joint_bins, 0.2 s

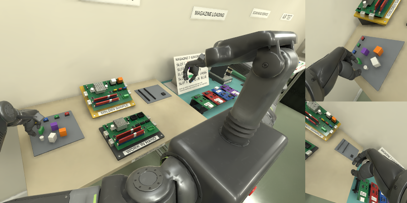R joints 122 78 -92 122 84 -83 44, 412 -329 251, 0 0 -100, 100 0 0, 15, tips 15 32 125, 24 61 126, 6 62 125, -10 41 66, -22 39 59. L joints 71 65 -66 81 92 -54 -20, 564 390 66, 4 -2 -100, -87 50 -4, 13, tips 15 -27 124, 15 -67 125, 6 -43 74, -10 -40 66, -22 -39 60. Torso joints 272. Camera -52 347 638, 58 -56 -59, -59 -79 16

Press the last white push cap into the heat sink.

128 128 128 128 128 128 128 39 128 128 128 128 128 128 128 128 128 128 128 128 128 128 128 128 128 128 128 128 128 128 33 128 128 128 128 128 128 128 128 128 128 128 128 128 128 128 128
